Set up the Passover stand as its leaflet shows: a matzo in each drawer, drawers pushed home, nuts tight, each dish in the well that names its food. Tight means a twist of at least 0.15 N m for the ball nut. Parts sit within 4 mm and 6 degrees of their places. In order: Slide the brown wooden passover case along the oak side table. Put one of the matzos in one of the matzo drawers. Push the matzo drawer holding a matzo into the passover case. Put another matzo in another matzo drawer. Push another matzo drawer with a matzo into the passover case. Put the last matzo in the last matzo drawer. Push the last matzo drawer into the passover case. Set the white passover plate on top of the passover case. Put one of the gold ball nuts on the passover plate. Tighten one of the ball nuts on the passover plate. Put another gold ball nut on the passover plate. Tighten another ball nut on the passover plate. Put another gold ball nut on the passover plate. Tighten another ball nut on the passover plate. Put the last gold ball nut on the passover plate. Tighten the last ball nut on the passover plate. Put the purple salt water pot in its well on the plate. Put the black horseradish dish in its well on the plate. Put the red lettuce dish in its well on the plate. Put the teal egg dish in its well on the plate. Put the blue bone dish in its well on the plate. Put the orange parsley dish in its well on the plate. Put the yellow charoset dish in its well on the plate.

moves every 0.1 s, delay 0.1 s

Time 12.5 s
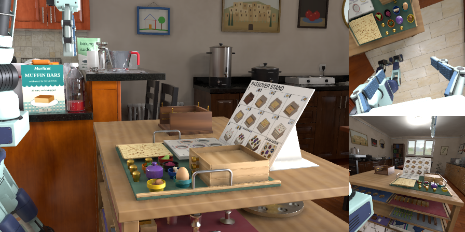C510 R430501488500600499523499403138e365433547

hold
B502497500
B509491500
B517483500
B524476500
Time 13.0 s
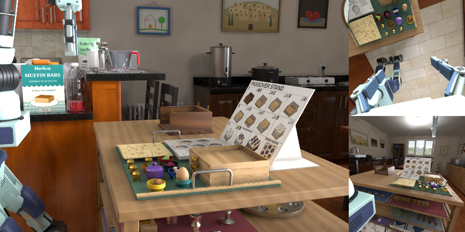C510 R433501486500600499523499403138e367433546

B528471500
B528471500
B525474500
B519480500
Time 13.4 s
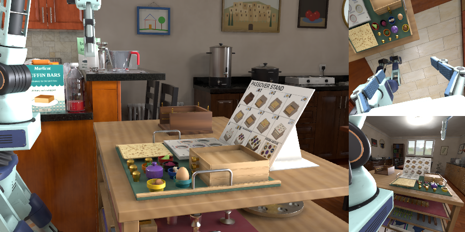C510 R449501476500600499523499403138e383433535

B512488500
hold
hold
hold
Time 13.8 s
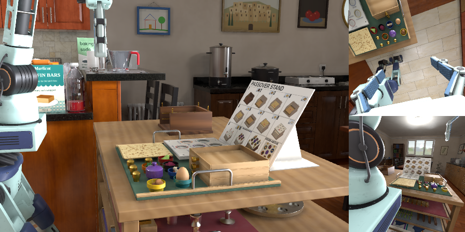C510 R452501474500600499523499403138e387433533

hold
hold
hold
R503503512500500499497
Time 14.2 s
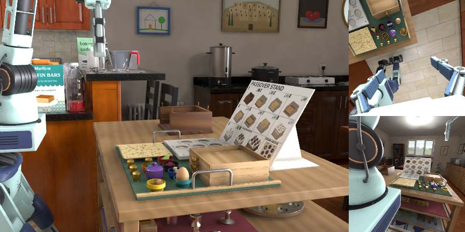C510 R452501474500600499523499403138e387433533

R508506525500500499491
R513509540500500498500
R517513550501500497493
R517514555501499497500
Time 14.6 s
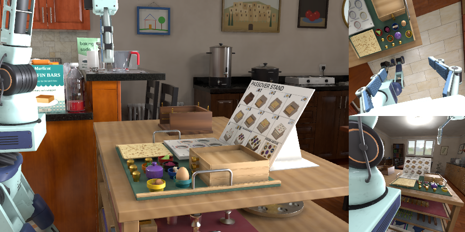C510 R457505489503600499523499403124e382431537

R516514556501499497492
R516514557502500497500
R517515557502500497492
R517514558501499497500
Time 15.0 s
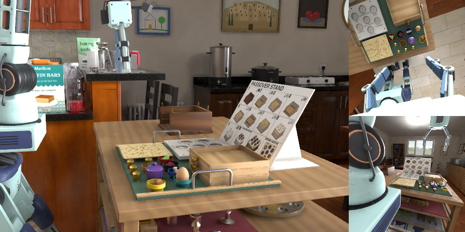C510 R464512514507600501523499403111e377431541

R517514559501499497492
R517516559502499497500
R518517557502500497492
R517517556502500496500
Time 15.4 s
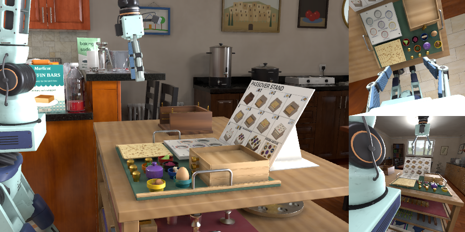C510 R470517537511599501524499403101e377431543

R517517557502499496492
R517516556501499497500
R519515556501500497493
R518515557502500496500
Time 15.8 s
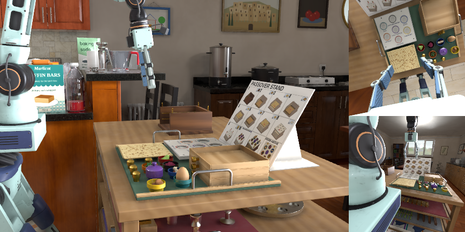C510 R478525561515599502524499403088e383431546

R516515558502499496493
R515515556501499496500
R516516556501499496492
R517516556502500496500
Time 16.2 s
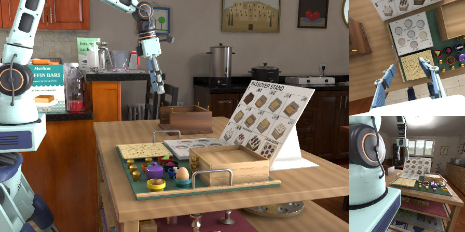C510 R485532589521598504525499403072e395435553

R517516557502500497492
R517515557501499497500
R517514556501499496493
R518514554502500496500
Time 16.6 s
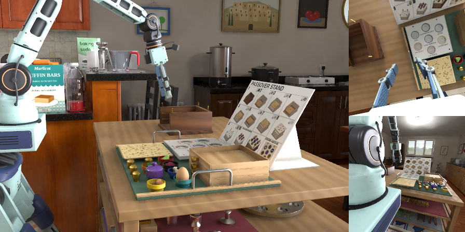C510 R492539615525597505525499403059e407442564

R519515555502500496492
R519515557501499496500
R519514557501499496493
R518513555501499496500
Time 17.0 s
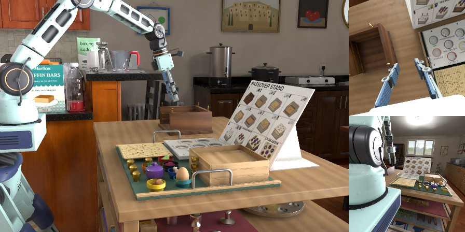C510 R499545636528596506526499403049e414450575

R517515552501500496500
R513518537501500497500
R508518520501499497500
R505510506
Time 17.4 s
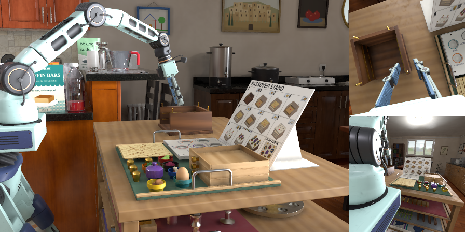C510 R505553656532594507526498403046e422465591

R502503501501500499503
R501500499501500500503
R500500499501500500503
R500500500500500500495
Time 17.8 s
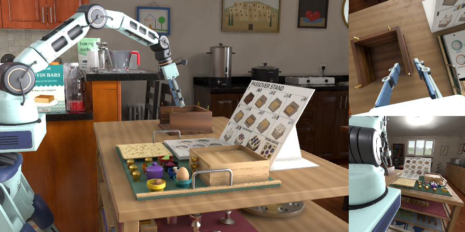C510 R505554656533594508526499403049e422466591

hold
hold
hold
R501507501
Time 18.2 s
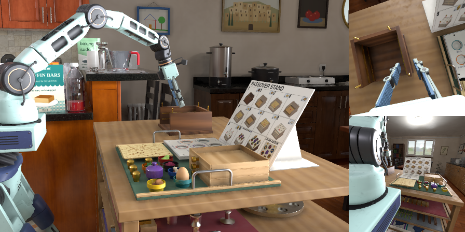C510 R505554657533594508526499403044e422466591

R501516503
R501524504
R500527502
R500523500
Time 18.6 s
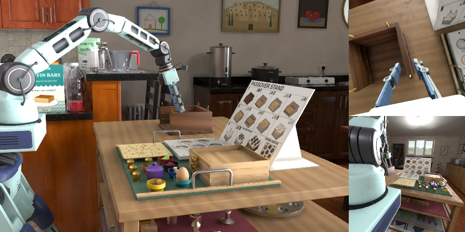C510 R505561658533594508526499403044e423468592

R501517500
R501508500
hold
hold
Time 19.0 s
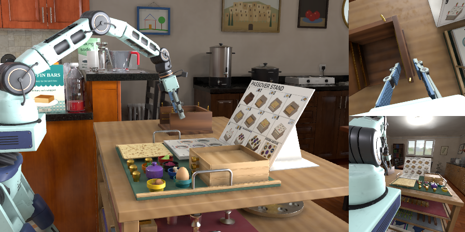C510 R506568658533594508526499403044e424471594

R500499500500500500460
R500500500500500500460
R500500500500500500460
R500500500500500500463
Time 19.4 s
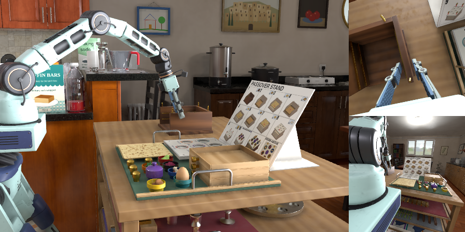C510 R506568658533594508526499403031e424471594

hold
hold
hold
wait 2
R494500495
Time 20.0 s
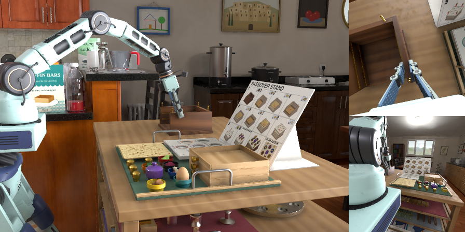C510 R506567658533594508526499403016e424471594

R488500488
R480500480
R476500476
R474500475
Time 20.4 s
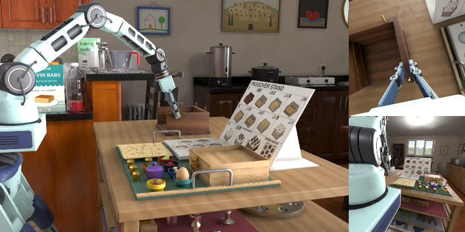C510 R500567653534594509525500403016e421465591

R473500475
R473500475
R473500476
R473500476
